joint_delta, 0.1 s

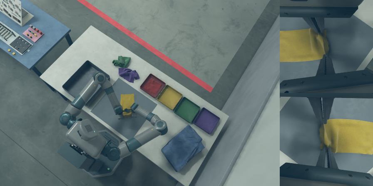R joints 96 30 -120 115 83 -61 -37, 516 -126 821, 0 4 -100, 84 54 2, 9. L joints 103 3 -125 121 75 -52 72, 428 -43 827, 7 -9 -99, -75 -66 1, 3. Torso joints 696. Base. Camera 41 -405 2976, 31 16 -94, 57 -82 5

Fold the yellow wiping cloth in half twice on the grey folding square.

R510509515481565492408496 L517508509497544505442497 B500500500
